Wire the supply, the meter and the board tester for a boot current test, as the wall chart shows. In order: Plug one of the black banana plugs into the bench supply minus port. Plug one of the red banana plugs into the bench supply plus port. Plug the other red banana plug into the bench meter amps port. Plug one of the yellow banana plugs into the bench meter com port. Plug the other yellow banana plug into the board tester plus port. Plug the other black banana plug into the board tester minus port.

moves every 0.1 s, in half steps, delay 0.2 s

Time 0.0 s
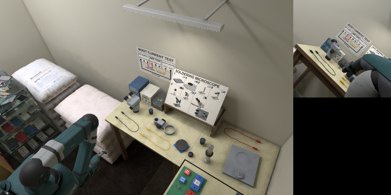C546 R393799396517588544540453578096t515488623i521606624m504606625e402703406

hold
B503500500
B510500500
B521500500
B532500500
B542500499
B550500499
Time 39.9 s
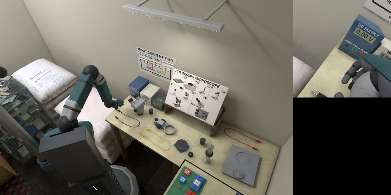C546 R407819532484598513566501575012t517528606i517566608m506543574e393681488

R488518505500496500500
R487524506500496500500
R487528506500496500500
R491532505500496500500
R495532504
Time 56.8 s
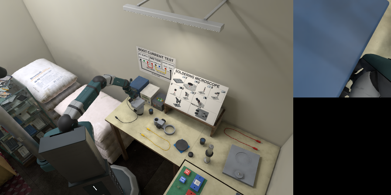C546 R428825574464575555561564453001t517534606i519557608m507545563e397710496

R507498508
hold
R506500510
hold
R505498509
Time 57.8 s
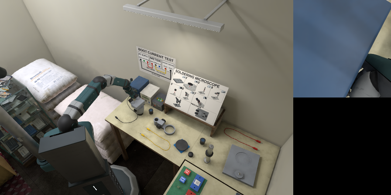C546 R429825574464575555561564453001t515535606i519557608m507545563e398711496

hold
hold
hold
hold
Rt506518489i504482487
R500500503t503509496i502491495
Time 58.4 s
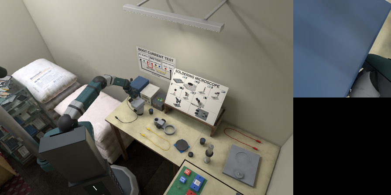C546 R429825574464575555561564453001t515535606i519557608m507545563e398710496

Rt500499500i501500500
Rt499497500i499502500
Rt499495502i498505500
Rt500492500i498511499m500499503
Rt501494500m500499506
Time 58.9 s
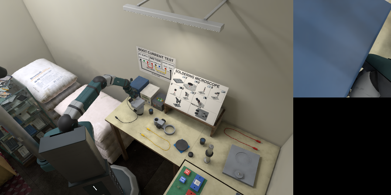C546 R429825575464575555561564453004t515532606i519558608m507545563e398710496

R499500498t502498499i499505500m500500506
Rm500500506
Rm500499505
hold
Rm500500502
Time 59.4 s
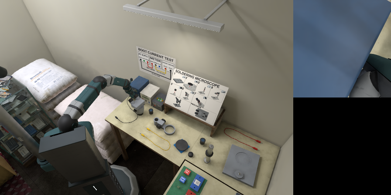C546 R429825575464575555561564453014t517527606i517567608m507544571e398711496

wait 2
R503496497
R508490493
R511484488500502500500
R511480485
R503476479
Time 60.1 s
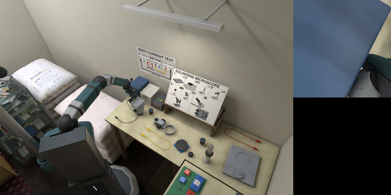C546 R429824574464575555561564453013t517527606i517567608m507544574e398710496

R492476473
R481480469
R475486469
R472488468502498499500
R474486467503496497500
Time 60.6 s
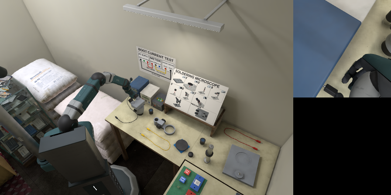C546 R429819568464575555560564452013t517527606i517567608m507544574e398700494

R473486466505494496500
R474486464509492495500
R474488464512490492500
R476488463515488490500
R474488464518486487500
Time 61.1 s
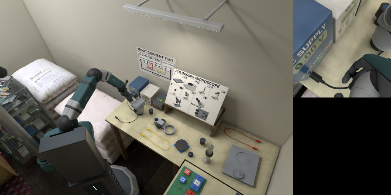C546 R422815559464574557564564458013t517527606i517567608m507544574e395689491

R475488466519484486500
R478490472517486486500
R482494476514490488500
R488496484511492491500
R491498489508494493500
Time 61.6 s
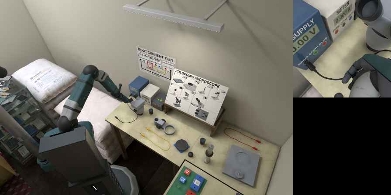C546 R416812550465569564576561476013t517527606i517567608m507544574e393680487

R495498494
hold
hold
hold
R501502504500504503500
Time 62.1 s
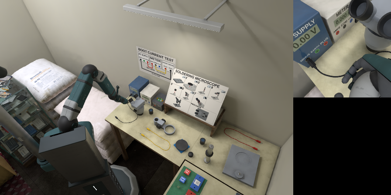C546 R414811548466567566580558483013t517527606i517567608m507544574e393679487

R504506507497506505500
R508508512494510508500
R512510516492512509500
R516512521492516512500
R518514524491518514500
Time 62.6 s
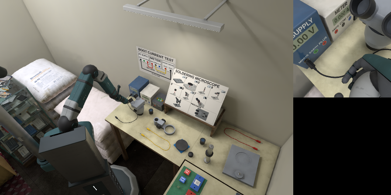C546 R415812550467567566576561477013t517527606i517567608m507544574e393680488

R520516525492518512500
R517516525491516511500
R518516527492514509500
R517516528494512508500
R517516528495508504500
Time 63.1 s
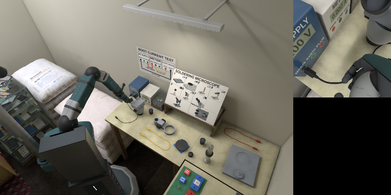C546 R419816556469569566564566461013t517527606i517567608m507544574e394686490

R517514528497506503500
R515514527497504503500
R517514528498502501500
R515514529
R511516528
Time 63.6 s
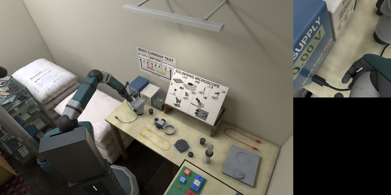C546 R423821564471570565559567455013t517527606i517567608m507544574e396694493

R503516524
R499516520502498499500
R495514512
R495508507
R495504504500500500500
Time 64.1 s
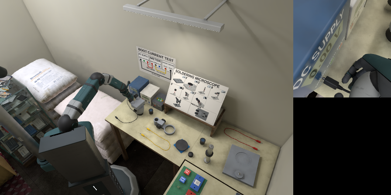C546 R425825570470570565559567455013t517527606i517567608m507544574e396702495

hold
R500500500
hold
hold
hold
Rt501505500i501495500
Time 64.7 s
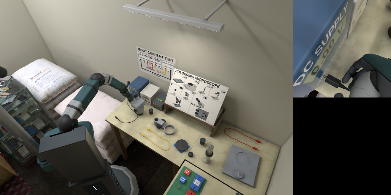C546 R424826571470570565559567455013t517527606i517567608m507544574e396703496

hold
Ri500495500
Ri500495500
Rt500501500i501495500
Rt500501500i501494500
Rt500503500i501494500
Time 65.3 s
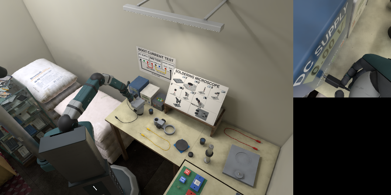C546 R424826571470570565559567455005t518532606i518560608m507544574e396703496

Rt500504500i500495500
Ri501494499
Rt500503500i501494499
Rt500501499i501497498
Rt501508495i502491494m500500498
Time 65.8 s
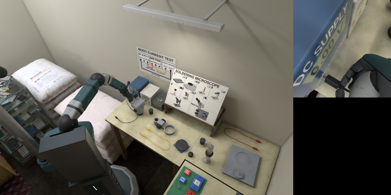C546 R424826571470570565559567455000t518536607i519553609m507544574e396703496

Rt501514492i502486490m500500497
Rt501515491i503486490m500500497
Rm500500497
Rt501513493i503486490m500500497
Rt502515492i504485489m500500497
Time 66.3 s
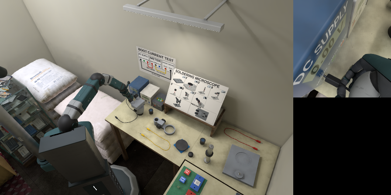C546 R424826571470570565559567455000t518540604i520550607m507544571e396703496

Rt502516491i504483488m500500497
Rt502517490i504484487m500500497
Rt502518489i504483486m500500497
Rm500500497
Rt503518488m500500497
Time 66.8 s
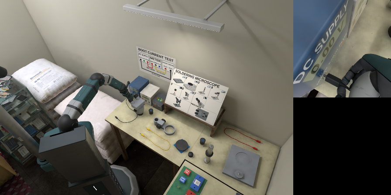C546 R424826571470570565559567455000t518541605i520548607m507545566e396703496

Rt503518488i504482485
hold
R503496500
R504496502
R503496503
R504496505
hold
R505496503
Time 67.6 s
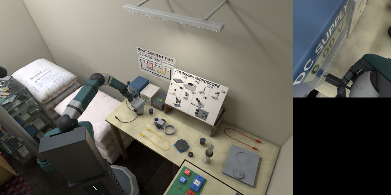C546 R424826571470570565559567455000t518541606i520548608m507545563e396703496

R507496505
hold
R507496508
hold
R508496509
hold
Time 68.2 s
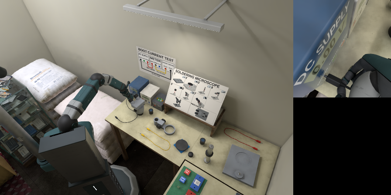C546 R424826571470570565559567455000t518541606i520548608m507545563e396704496

R509496511
R511496512
R511496512
R501502502500500500500
hold
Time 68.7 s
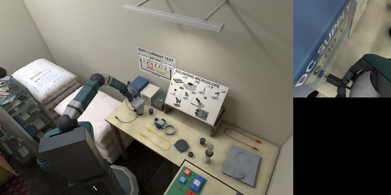C546 R424826571470570565559567455000t518541606i520548608m507545563e396704496

hold
Rt503519487
hold
hold
hold
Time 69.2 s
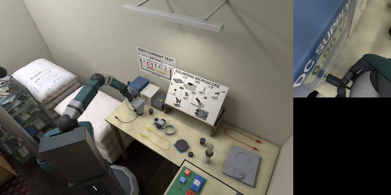C546 R424827571470570565559567455000t518541606i520548608m507545563e396704496

R503498503
R502498506
R504498507
R504498507
hold
hold
R505498506
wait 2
R505498509
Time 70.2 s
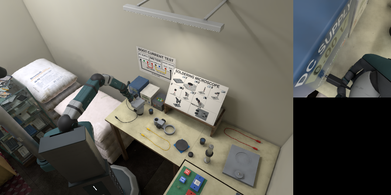C546 R424827571470570565559567455000t518541606i520548608m507545563e396705496

hold
R504498507
hold
hold
R505498506
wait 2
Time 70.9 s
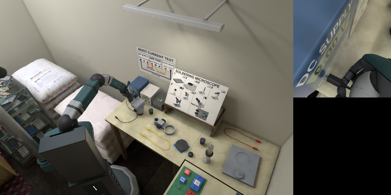C546 R424827572470570565559567455000t518541606i520548608m507545563e396705496

hold
R505496509
R506496510
R508496512
hold
R506496510
R506494510
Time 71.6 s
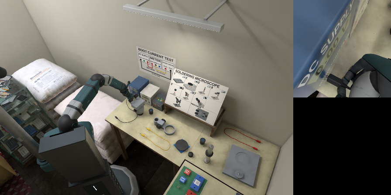C546 R425827572470570565559567455000t517542606i520548608m507545563e396705496

R506496510
R506496510
R506496510
R508496512
hold
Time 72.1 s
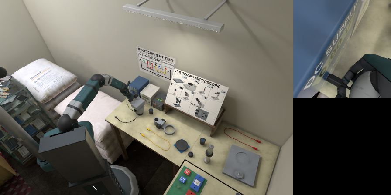C546 R425827573470570565559567455000t517542606i520548608m507545563e396706496

R509494511
R509494511
R509494513
hold
hold
hold
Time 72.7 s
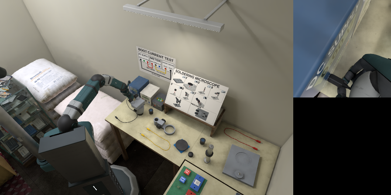C546 R425827573470570565559567455000t517542606i520548608m507545563e396706496

R509494511
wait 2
R503498500
R503494500
R502492499
R500492497
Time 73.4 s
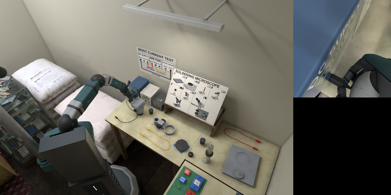C546 R425827573470570565559567455000t517542606i520548608m507545563e396707496

R498494494
R498494491
hold
R499496496
R499498498
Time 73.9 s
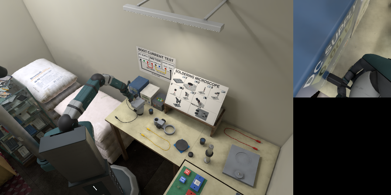C546 R425826572470570565559567455000t517542606i520548608m507545563e396705496

Rt503517488i504484485
Rt503513491i503487489m500501499
Rt502509494i502491492
Rt502508495
R503498497i502491493
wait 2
Rt502510493i502489491m500499501
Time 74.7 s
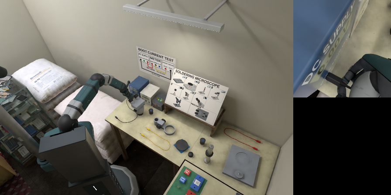C546 R424826572470570565559567455000t517542606i520548608m507546562e396704496

Rt503512492i503488490
Rt502510493i502490491m500499501
Rt501501497i500501496m499499505
Rt500489500i498515500m499499509
Rt500486501i498517501m500499507
Rt500486503i498516501m500500505
Rt500493501i499508500m500500503
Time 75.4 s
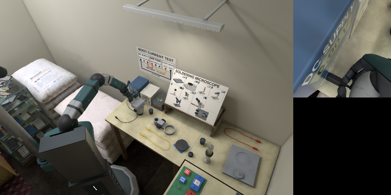C546 R424826572470570565559567455000t517537605i519557607m506543569e396704496

Rm500500503
Ri500500499
Ri500499500m500501502
hold
Rm500501502
hold
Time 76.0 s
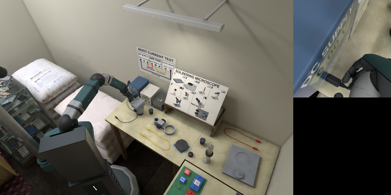C546 R425826572470570565559567455013t517527607i517567608m506544574e396704496

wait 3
R498502501
Rm499500500
R498502501
hold
hold
R502496496
R505492490500502500500
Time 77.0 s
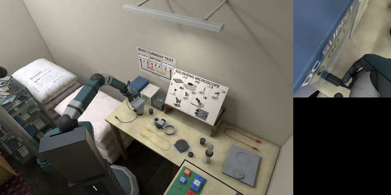C546 R424826572470570565559567455013t517527607i517567608m506544574e396705496

R508486485
R507478481500502500500m501500500
R492476475
R476474473
R467478471500498500500
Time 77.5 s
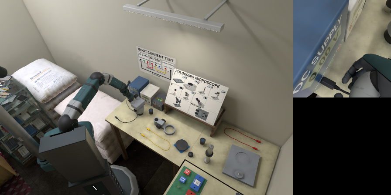C546 R426823569471570565559567454013t517527607i517567608m506544575e396701495

R467480468500496500500
R468484464503494497500
R473484463506490495500
R476484460509486492500
R479484460511484488500
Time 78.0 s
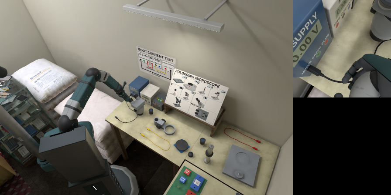C546 R418817560469569566561567458013t517527607i517567608m507544575e393690492

R480488462514482485500
R481490463515482484500
R485490465515482484500
R489490467514484483500
R491492471512486484500
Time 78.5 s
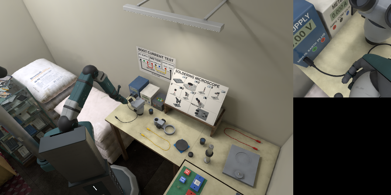C546 R412814550467565568574563476013t517527607i517567608m507544575e392681489

R493494477511488485500
R495496483509492489500
R497498487506494492500
hold
hold
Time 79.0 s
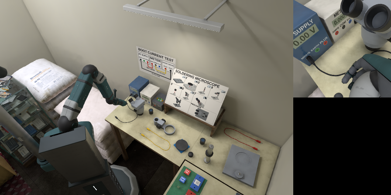C546 R411812544468562571583554490013t517527607i517567608m507544575e393680487

R500500500
hold
Rt499494500i499506500
R499498493503500497500t498486505i498517507
R497498484506498495500t499482513i498525517
R495498473511498491500t499476516i499526515
R493498464514498488500t501477511
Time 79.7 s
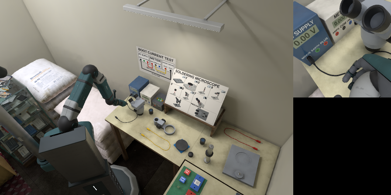C546 R411811542468562572584553492023t516521608i516574610m507544575e393680487

R493498453518498484500t502485504
R495498446521498482500t499494501i500503500
R500500442523500480500t498497500
R505500442523502480500
R511502445521504479500i500501500
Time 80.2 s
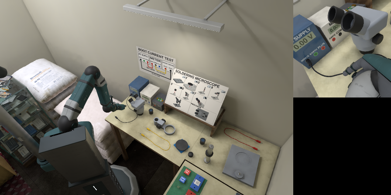C546 R410811532473555579590543500065t517492624i515601625m507544575e396683488

R518504447521506479500
R527506452520508480500
R537506457520510480500
R544510459520512480500
R547516456517514480500
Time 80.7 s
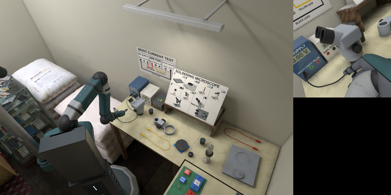C546 R414811519486544589597525503067t515491624i515602625m507544575e405698489

R548518455515516481500
R548520455514516483500
R548520455512516484500
R550522457509516486500
R552522460506516489500
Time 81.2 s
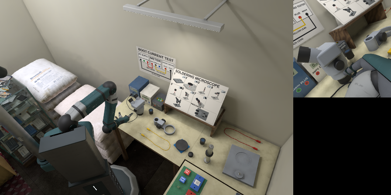C546 R426814508504532595599508493067t515491624i515602625m507544575e417716484

R556522470503516492500
R557522490502512496500
R558520508500508500500
R550518518
R543512518498504501500
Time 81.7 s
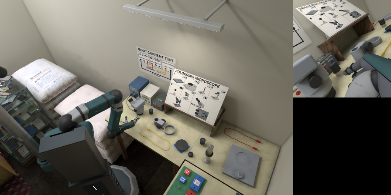C546 R440819500519526595598500480067t515491624i515602625m507544575e425726476

R532508515
R522506510
R511504506
R504500502
hold
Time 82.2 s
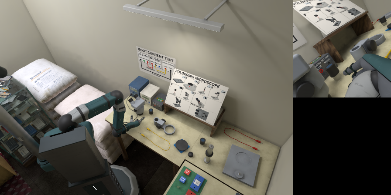C546 R450823505522526594597500478067t515491624i515602625m507544575e426726474

hold
R500500500
R500500503
R501500507
R501500510502498499500
R502502511
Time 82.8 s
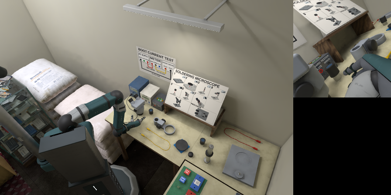C546 R451823505522526594597500478067t515491624i515602625m507544575e426725474

R501502513500498500500
R499500511
R499500511500498500500
R501500513500498500500
R501500513500498500500
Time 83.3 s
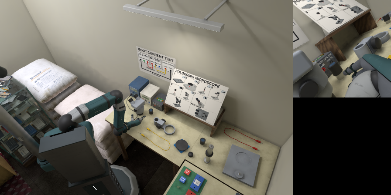C546 R451823508520526595598500479067t515491624i515602625m507544575e426726475

R502500511
R502500511500498500500
R502500511
R501500513500498500500
R501500513
